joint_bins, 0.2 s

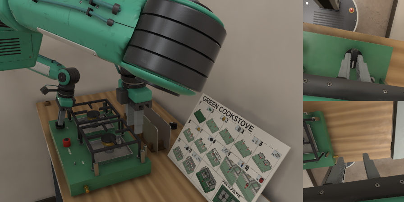R joints 79 71 -109 141 -115 75 -105, 332 -283 322, 0 0 -100, -1 -100 0, 40. L joints -4 46 -49 120 37 -90 -128, 226 236 99, -26 1 -97, 4 100 0, 13. Torso joints 926. Base. Camera 32 -901 717, 45 79 -42, 87 -48 3

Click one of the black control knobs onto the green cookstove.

128 128 128 128 128 128 128 92 128 128 128 127 128 128 128 0 128 128 128 128
